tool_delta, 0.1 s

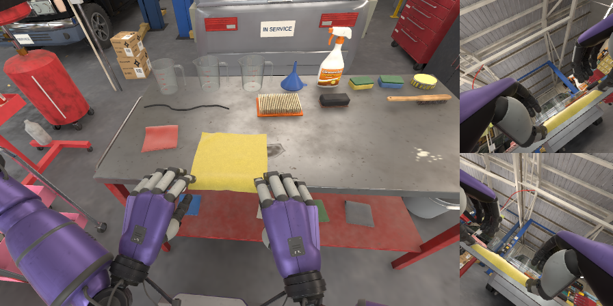R 67 589 350, -14 47 87, -7 -88 47, 43, tips 26 47 218, 37 117 219, 7 117 219, -22 118 213, -48 121 191. L -172 589 374, 28 48 83, -15 88 -45, 44, tips 26 -47 217, 37 -117 219, 7 -117 219, -22 -119 213, -48 -121 191. Camera 1506, -5 75 66, 100 6 0

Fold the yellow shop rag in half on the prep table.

R500480506485499500501t500500500i500501500m500499499l500500500 L499520505516501501499t500500500i500500500m500500500l500500500
